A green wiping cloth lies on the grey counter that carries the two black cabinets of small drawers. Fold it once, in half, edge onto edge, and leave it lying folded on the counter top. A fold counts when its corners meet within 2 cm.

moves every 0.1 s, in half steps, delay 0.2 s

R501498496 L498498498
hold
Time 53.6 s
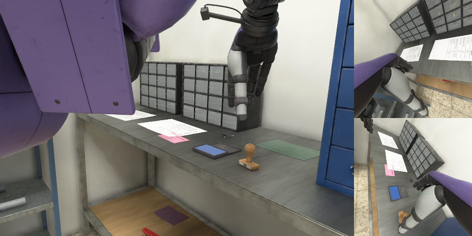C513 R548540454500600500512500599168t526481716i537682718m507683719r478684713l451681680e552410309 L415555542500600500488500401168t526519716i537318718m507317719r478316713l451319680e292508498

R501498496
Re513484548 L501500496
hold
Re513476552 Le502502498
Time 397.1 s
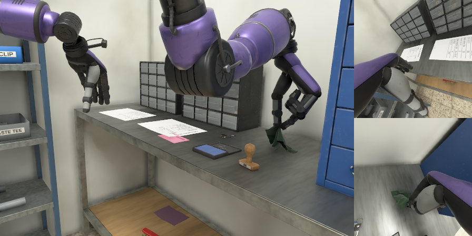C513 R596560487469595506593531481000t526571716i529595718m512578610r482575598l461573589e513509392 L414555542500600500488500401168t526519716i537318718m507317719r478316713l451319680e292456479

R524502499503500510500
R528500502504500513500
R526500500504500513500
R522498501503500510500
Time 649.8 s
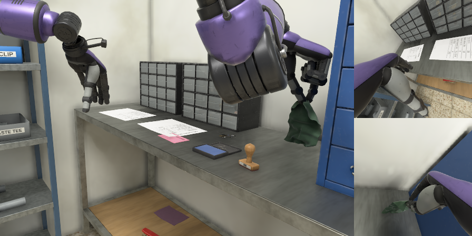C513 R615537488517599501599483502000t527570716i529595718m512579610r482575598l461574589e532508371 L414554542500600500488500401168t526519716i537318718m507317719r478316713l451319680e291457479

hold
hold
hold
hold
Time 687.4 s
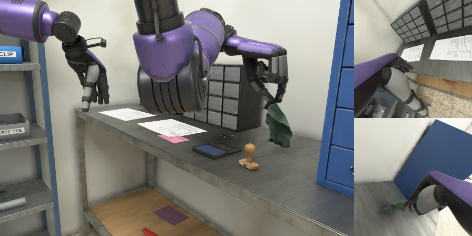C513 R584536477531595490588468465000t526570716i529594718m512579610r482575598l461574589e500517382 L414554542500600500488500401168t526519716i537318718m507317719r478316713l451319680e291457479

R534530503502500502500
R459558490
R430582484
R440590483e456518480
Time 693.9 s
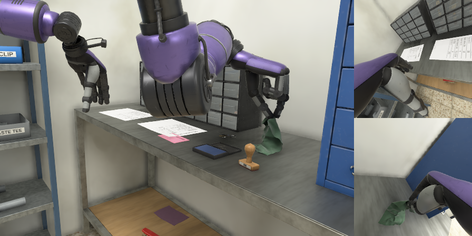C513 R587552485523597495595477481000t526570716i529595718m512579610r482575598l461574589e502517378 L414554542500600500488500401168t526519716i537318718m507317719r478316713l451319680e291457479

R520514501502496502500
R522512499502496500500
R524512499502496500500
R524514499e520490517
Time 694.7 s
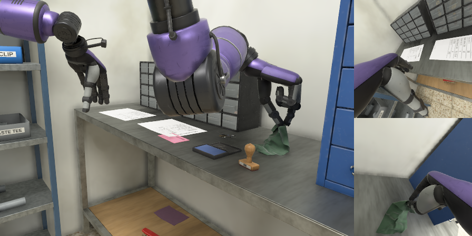C513 R597559486519598496597481485000t526570716i529595718m512579610r482575598l461574589e508516377 L414554542500600500488500401168t526519716i537318718m507317719r478316713l451319680e291457479

R522514499502496502500
R522514499
R523514497504498501500
R520516499504496503500
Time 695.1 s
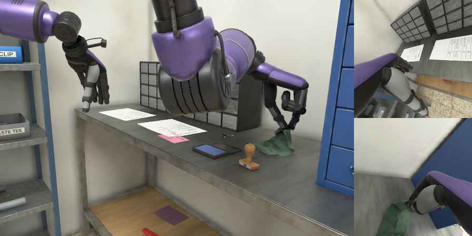C513 R601562486517598496598483487000t526570716i529595718m512579610r482575598l461574589e510516377 L414554542500600500488500401168t526519716i537318718m507317719r478316713l451319680e291457479

R520514501
R514508498
hold
hold
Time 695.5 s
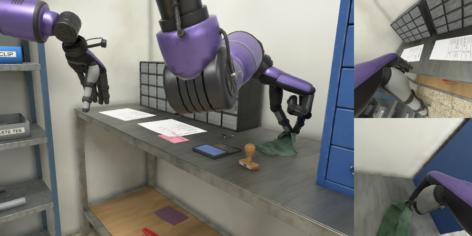C513 R606566487515599498598485489000t526570716i529595718m512579610r482575598l461574589e512515376 L414554542500600500488500401168t526519716i537318718m507317719r478316713l451319680e291457479

hold
R508506499500498500500
R518514501500498502500
R520516499502498502500
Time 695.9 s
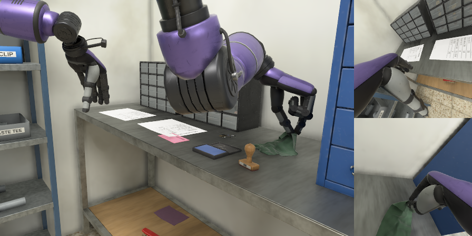C513 R607566487516599498598484489000t526570716i529595718m512579610r482575598l461574589e513515376 L414554542500600500488500401168t526519716i537318718m507317719r478316713l451319680e291457479

R516510498502498502500
R510506497502498500500
R506502499502498500500
hold
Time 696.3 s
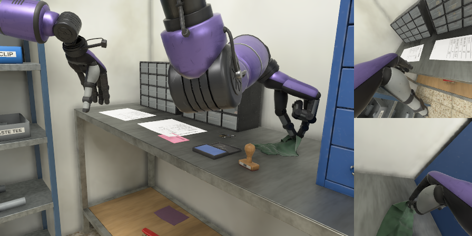C513 R611569487514599498599486491000t526570716i529595718m512579610r482575598l461574589e515514376 L414554542500600500488500401168t526519716i537318718m507317719r478316713l451319680e291457479

hold
hold
hold
hold
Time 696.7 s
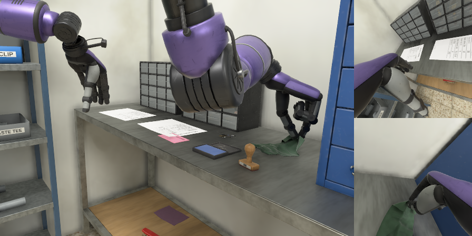C513 R612570487513599499599487492000t526570716i529595718m512579610r482575598l461574589e515514376 L414554542500600500488500401168t526519716i537318718m507317719r478316713l451319680e291457479

hold
hold
hold
hold
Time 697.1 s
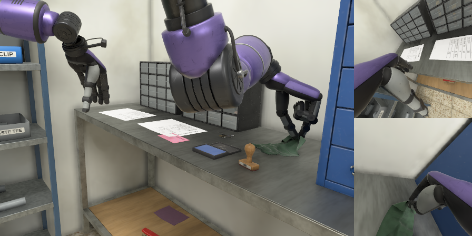C513 R612570487514599499599486492000t526570716i529595718m512579610r482575598l461574589e515514376 L414554542500600500488500401168t526519716i537318718m507317719r478316713l451319680e291457479

hold
hold
hold
hold
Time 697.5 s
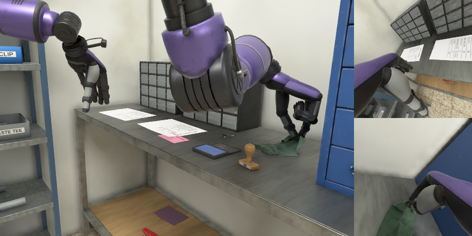C513 R611570487514599499599486492000t526570716i529595718m512579610r482575598l461574589e515514376 L414554542500600500488500401168t526519716i537318718m507317719r478316713l451319680e291457479

hold
hold
hold
hold
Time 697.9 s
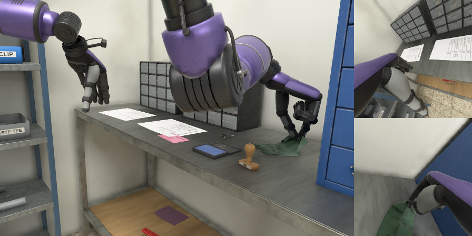C513 R611570487514599499599486492000t526570716i529595718m512579610r482575598l461574589e515514376 L414554542500600500488500401168t526519716i537318718m507317719r478316713l451319680e291457479

hold
hold
hold
hold
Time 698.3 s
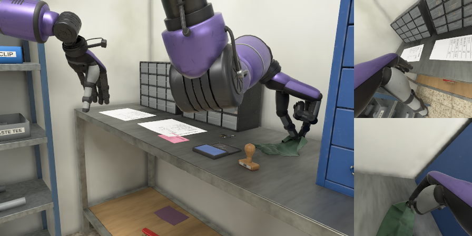C513 R611570487514599499599486492000t526570716i529595718m512579610r482575598l461574589e515514376 L414554542500600500488500401168t526519716i537318718m507317719r478316713l451319680e291457479

hold
R503502496
R506506497500498502500
R510510497501498506500
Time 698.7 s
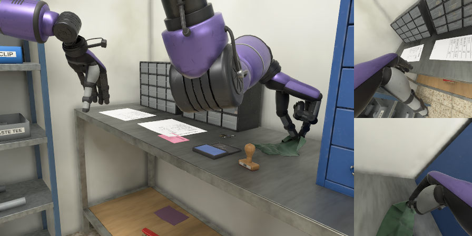C513 R612570487514599499599486492000t526570716i529595718m512579610r482575598l461574589e515514376 L414554542500600500488500401168t526519716i537318718m507317719r478316713l451319680e291457479

R512512498501500506500
R512512498501500506500
R510512497501498506500
R510512497501498506500
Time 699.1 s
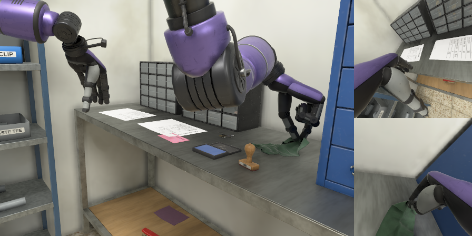C513 R613572487510599499599490493000t526570716i529595718m512579610r482575598l461574589e516513377 L414554542500600500488500401168t526519716i537318718m507317719r478316713l451319680e291457479

R513514496501498506500
R512514498503498505500
R510514497503498505500
R506510497501498504500e516486527
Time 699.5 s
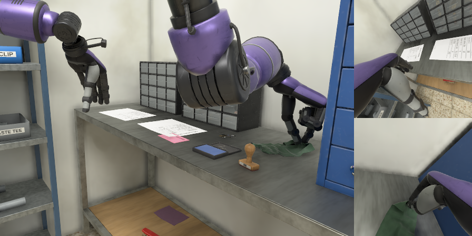C513 R616576487505600499600495494000t526570716i529595718m512579610r482575598l461574589e519512378 L414554542500600500488500401168t526519716i537318718m507317719r478316713l451319680e291457479

R506508497501500504500e516484529
R505506497502500502500
R504504499
R502500498500500500500
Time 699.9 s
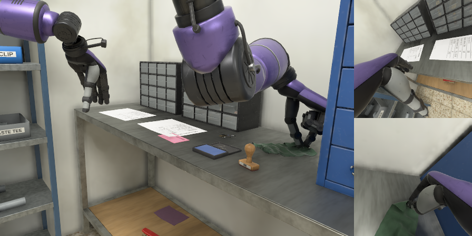C513 R617579487501600500600499495000t526570716i529595718m512579610r482575598l461574589e521511378 L414554542500600500488500401168t526519716i537318718m507317719r478316713l451319680e291457479

hold
hold
Rt502516495i503483494l501499501
Rt501508498i501491497m499499503r500497504l502497504
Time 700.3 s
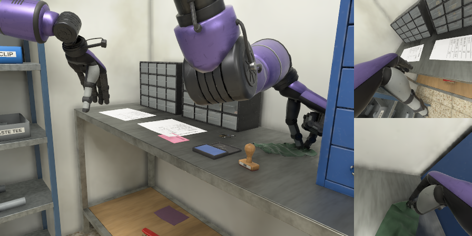C513 R618580487500600500600500495000t526570716i529595718m512579610r482575598l461574589e521511379 L414554542500600500488500401168t526519716i537318718m507317719r478316713l451319680e291457479

Rt501497501i500502500m499498512r500496511l502497510
Rt500491501i499507501m499498517l501498509
Rt500491501i499507501r500499506l500499505
Rt500494501m500499506r500500504l500499503
Rt500495500i499504500m500500503r500500504l500500503
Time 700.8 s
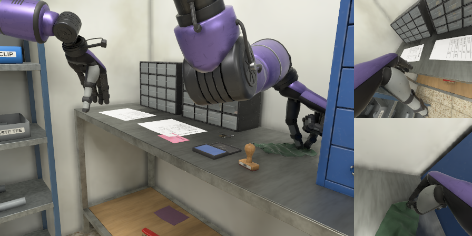C513 R618580487500600500600500495000t526565717i528600719m511576625r483571609l462570598e521511379 L414554542500600500488500401168t526519716i537318718m507317719r478316713l451319680e291457479

Rt500497500r500500504l501500503
R500496498t500496500i499505500r500500504l501500503
R502492498r500499503
R505488497t500496500i499504500l501499502
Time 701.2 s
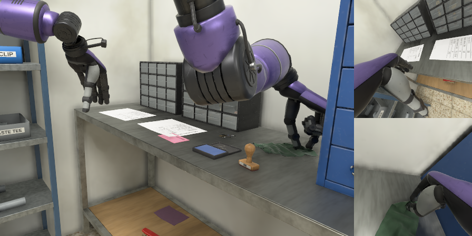C513 R618580487500600500600500495005t526559717i527604719m511576630r483571613l462569602e521511379 L414554542500600500488500401168t526519716i537318718m507317719r478316713l451319680e291457479

R505484497
R504480499t500497500i499503500
R504472499
R502466498t500497500i499505500
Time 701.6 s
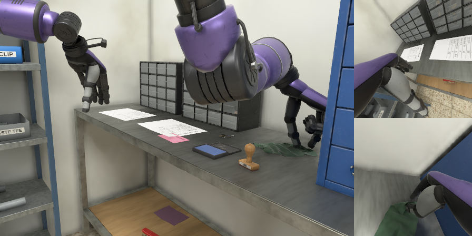C513 R619578487500600500600500495010t526555717i527607719m511577630r483570616l463568605e522511379 L414554542500600500488500401168t526519716i537318718m507317719r478316713l451319680e291457479

R500462498
R497464495t500494500i499508500
R492466487500498502500t500490500i500512500m499500500
R487472478500496502500t501491500
